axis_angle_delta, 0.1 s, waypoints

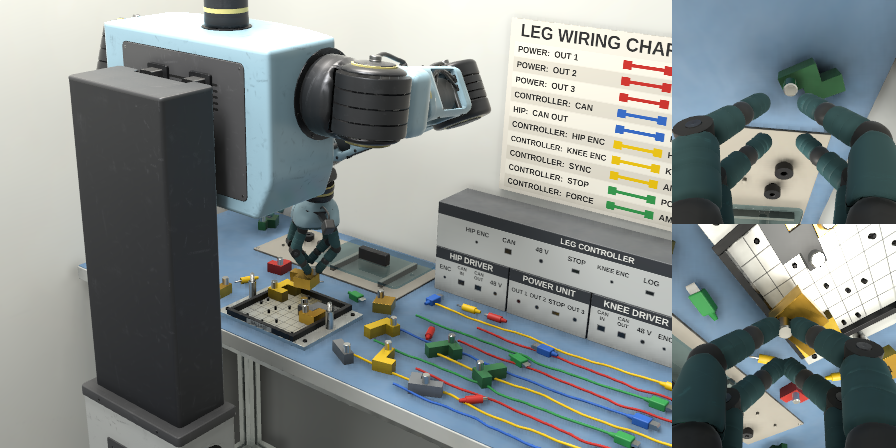R 349 108 83, 1 11 -99, -84 54 5, 5, tips 19 -10 130, 19 11 131, -19 4 130, -19 -5 130. L 555 412 57, 0 -7 -100, 100 9 -1, 19, tips 19 18 131, 19 -18 131, -19 -18 131, -19 18 131. Base. Camera -854 -944 787, 72 59 -37, 64 -77 1

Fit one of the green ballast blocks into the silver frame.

right position: -0.9 1.4 0.2; rotation: 0.04 0.01 -1.00 12.0; gripper: 0.0; thumb: 0.0 2.1 -1.1; index: 0.0 -3.3 -2.1; middle: 0.0 -2.9 -2.1; ring: 0.0 2.9 -2.1
left position: 0.6 0.5 -0.4; rotation: 0.55 -0.10 0.83 1.3; thumb: 0.0 0.0 0.0; index: 0.0 0.1 0.0; middle: 0.0 0.1 0.0; ring: 0.0 0.0 0.0
base: 0.1 0.0 0.0
